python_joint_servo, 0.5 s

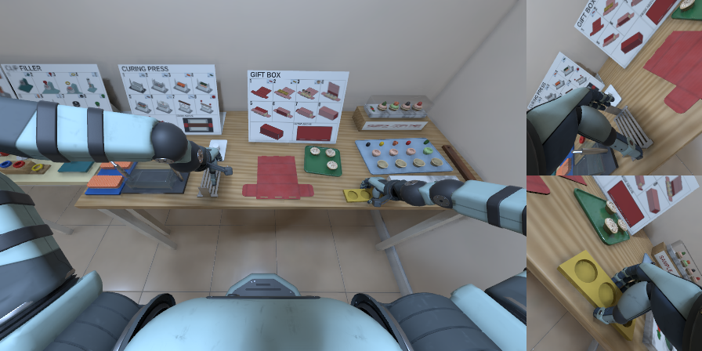R joints 145 65 -1 112 14 12 -64, 460 -399 12, 0 0 -100, 100 6 0, 49, tips 13 8 104, 18 69 105, 3 70 105, -10 70 102. L joints 138 31 48 128 54 13 -2, 471 151 151, 0 0 -100, -100 1 0, 81, tips 13 10 103, 18 -89 104, 3 -90 105, -11 -90 102. Torso joints 682. Base. Head 0 54. Camera 126 -1 605, 58 0 -81, 0 -100 0
right.servo_j([2.525, 1.137, -0.024, 1.953, 0.243, 0.210, -1.114])
right.gripper.move(0.049)
right.move_thumb(0.013, 0.008, 0.104)
right.move_index(0.018, 0.069, 0.105)
right.move_middle(0.003, 0.070, 0.105)
right.move_ring(-0.010, 0.070, 0.102)
left.servo_j([2.411, 0.539, 0.832, 2.227, 0.945, 0.232, -0.032])
left.gripper.move(0.081)
left.move_thumb(0.013, 0.010, 0.103)
left.move_index(0.018, -0.089, 0.104)
left.move_middle(0.003, -0.090, 0.105)
left.move_ring(-0.011, -0.090, 0.102)
torso.move(0.682)
base.move(0.000, 0.000, 0.000)
head.move(0.000, 0.949)

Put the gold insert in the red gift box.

right.servo_j([2.674, 1.101, -0.043, 2.024, 0.353, 0.194, -1.028])
right.gripper.move(0.034)
right.move_thumb(0.013, 0.023, 0.102)
right.move_index(0.018, 0.059, 0.104)
right.move_middle(0.003, 0.065, 0.104)
right.move_ring(-0.010, 0.068, 0.102)
left.servo_j([2.409, 0.540, 0.831, 2.228, 0.943, 0.236, -0.033])
torso.move(0.683)
